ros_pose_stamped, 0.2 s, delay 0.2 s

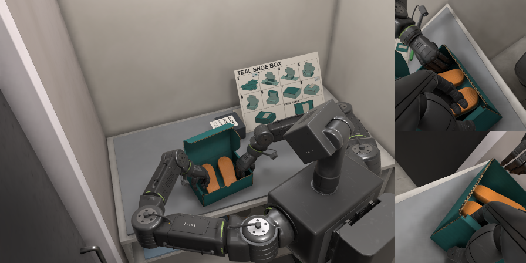R 457 -82 35, -1 -8 -100, 14 99 -8, 3, tips 13 30 104, 19 46 105, 4 46 105, -10 46 102, -23 44 92. L 484 132 107, 2 10 -99, 17 98 10, 18, tips 13 -24 105, 18 -54 105, 4 -54 105, -10 -55 102, -23 -57 92. Base. Camera -301 579 1203, 64 -38 -67, -57 -81 -9
right_pose: {position: {x: 0.4569, y: -0.0818, z: 0.0352}, orientation: {x: -0.068, y: -0.997, z: 0.040, w: 0.001}}
right_gripper: {position: 0.0035}
right_thumb: {thumb_x: 0.0133, thumb_y: 0.0296, thumb_z: 0.1039}
right_index: {index_x: 0.0191, index_y: 0.0455, index_z: 0.1050}
right_middle: {middle_x: 0.0037, middle_y: 0.0458, middle_z: 0.1048}
right_ring: {ring_x: -0.0102, ring_y: 0.0458, ring_z: 0.1018}
right_little: {little_x: -0.0231, little_y: 0.0439, little_z: 0.0922}
left_pose: {position: {x: 0.4842, y: 0.1321, z: 0.1068}, orientation: {x: 0.086, y: 0.995, z: 0.050, w: 0.008}}
left_gripper: {position: 0.0177}
left_thumb: {thumb_x: 0.0127, thumb_y: -0.0240, thumb_z: 0.1047}
left_index: {index_x: 0.0177, index_y: -0.0542, index_z: 0.1050}
left_middle: {middle_x: 0.0036, middle_y: -0.0543, middle_z: 0.1050}
left_ring: {ring_x: -0.0105, ring_y: -0.0550, ring_z: 0.1019}
left_little: {little_x: -0.0227, little_y: -0.0568, little_z: 0.0915}
base: {forward: 0.0000, left: 0.0000, turn_left: 0.000}

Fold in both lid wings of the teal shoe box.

right_pose: {position: {x: 0.4570, y: -0.0817, z: 0.0348}, orientation: {x: -0.069, y: -0.997, z: 0.040, w: 0.002}}
right_gripper: {position: 0.0000}
right_thumb: {thumb_x: 0.0172, thumb_y: 0.0625, thumb_z: 0.0860}
right_index: {index_x: 0.0159, index_y: 0.0275, index_z: 0.0960}
right_middle: {middle_x: 0.0038, middle_y: 0.0359, middle_z: 0.0998}
right_ring: {ring_x: -0.0102, ring_y: 0.0419, ring_z: 0.0997}
right_little: {little_x: -0.0224, little_y: 0.0411, little_z: 0.0912}
left_pose: {position: {x: 0.4843, y: 0.1319, z: 0.1071}, orientation: {x: 0.086, y: 0.995, z: 0.050, w: 0.007}}
left_gripper: {position: 0.0178}
left_thumb: {thumb_x: 0.0124, thumb_y: -0.0234, thumb_z: 0.1047}
left_index: {index_x: 0.0170, index_y: -0.0538, index_z: 0.1057}
left_middle: {middle_x: 0.0037, middle_y: -0.0544, middle_z: 0.1050}
left_little: {little_x: -0.0227, little_y: -0.0569, little_z: 0.0915}
